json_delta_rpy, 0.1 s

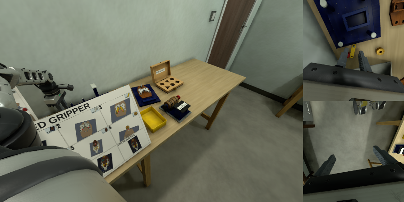R 302 -295 466, 0 0 -100, 0 100 0, 110. L 215 733 47, -1 0 -100, -72 -69 1, 30. Base. Head 34 42. Camera 109 47 535, 62 42 -66, 57 -82 0

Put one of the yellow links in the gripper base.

{"left": {"position": {"x": -0.3, "y": -0.4, "z": -0.4}, "rotation": {"roll": 0.1, "pitch": 0.0, "yaw": 0.2}}}
